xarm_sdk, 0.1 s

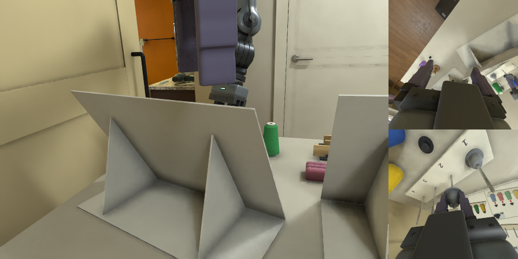R 179 -454 114, 34 17 -93, -46 89 0, 31. L 319 -26 330, 0 0 -100, 0 -100 0, 94. Base. Camera 382 242 355, -18 -93 -31, -98 21 -6
right.set_servo_cartesian([178.5, -453.7, 113.6, -179.9, 22.3, -152.8])
right.set_gripper_position(277)
left.set_servo_cartesian([319.3, -25.8, 330.3, -180.0, 0.0, 0.0])
left.set_gripper_position(850)
base.move(0.0, 0.0, 0.0)

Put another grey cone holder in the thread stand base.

right.set_servo_cartesian([178.5, -453.7, 74.6, -179.7, 22.2, -152.8])
right.set_gripper_position(0)
base.move(-0.1, 0.1, 0.0)
